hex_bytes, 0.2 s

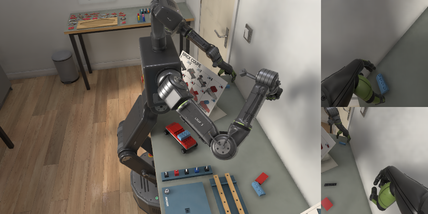R 418 736 808, -1 100 0, 67 0 74, 0, tips 17 37 106, 18 57 108, 6 43 74, -10 40 66, -22 39 60. L 388 998 1335, 0 100 0, -99 0 16, 80, tips 15 1 124, 23 -94 125, 6 -94 125, -10 -40 66, -22 -39 60. Base. Camera 1061, -3 68 74, 100 5 0

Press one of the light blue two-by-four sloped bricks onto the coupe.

800800800800800800FF68008008008008008008008008008008008008008008007F57F282D8008008002B9800800800800800800800800800800800800800800800800800800
